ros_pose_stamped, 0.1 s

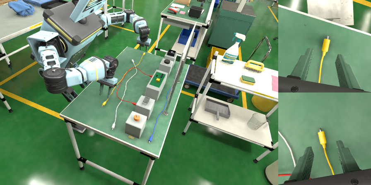R 452 -276 66, -1 -34 -94, -100 5 0, 43. L 481 382 66, -1 34 -94, 100 4 0, 43. Base. Camera 837 -934 816, -18 70 -69, 93 34 10
right_pose: {position: {x: 0.4518, y: -0.2760, z: 0.0662}, orientation: {x: 0.680, y: -0.712, z: 0.121, w: 0.126}}
right_gripper: {position: 0.0432}
left_pose: {position: {x: 0.4806, y: 0.3817, z: 0.0663}, orientation: {x: -0.684, y: -0.709, z: -0.122, w: 0.124}}
left_gripper: {position: 0.0432}
base: {forward: 0.0000, left: 0.0000, turn_left: 0.000}

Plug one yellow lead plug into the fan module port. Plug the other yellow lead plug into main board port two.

right_pose: {position: {x: 0.4539, y: -0.2832, z: 0.0424}, orientation: {x: 0.684, y: -0.709, z: 0.121, w: 0.126}}
right_gripper: {position: 0.0372}
left_pose: {position: {x: 0.4817, y: 0.3898, z: 0.0413}, orientation: {x: -0.684, y: -0.709, z: -0.121, w: 0.125}}
left_gripper: {position: 0.0373}
base: {forward: -0.0001, left: 0.0000, turn_left: 0.000}
